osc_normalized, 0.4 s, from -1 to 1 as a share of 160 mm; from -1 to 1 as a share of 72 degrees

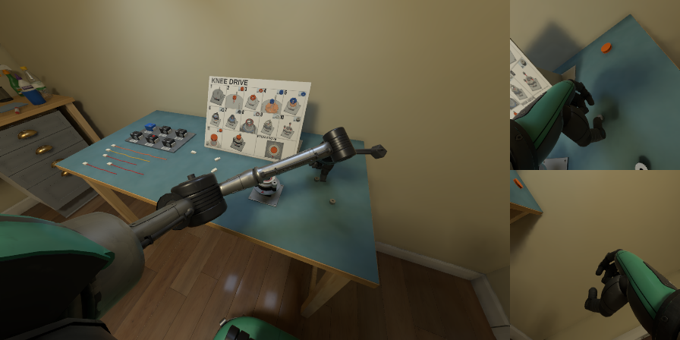R 454 -438 132, 62 -33 -71, 79 23 58, 15, tips 17 26 107, 17 68 108, 6 43 74, -10 40 66, -21 39 60. L 608 0 30, 2 2 -100, -97 -24 -2, 15, tips 18 -26 106, 17 -68 107, 7 -43 75, -10 -40 66, -21 -39 60. Base. Head 22 36. Camera 136 33 451, 67 30 -68, 37 -93 -5

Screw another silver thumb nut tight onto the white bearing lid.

[0.000, 0.000, 0.000, 0.000, 0.000, 0.000, 0.70, 0.000, 0.000, 0.000, 0.000, 0.000, 0.000, 0.000, 0.000, 0.000, 0.000, 0.000, 0.000, 0.000, 0.000, 0.000, -0.006, 0.003, -0.013, 0.000, 0.000, 0.000, 0.70, 0.000, 0.000, 0.000, 0.000, 0.000, 0.000, 0.000, 0.000, 0.000, 0.000, 0.000, 0.000, 0.000, 0.000, 0.000, 0.000, 0.000, 0.000, 0.000, 0.000]
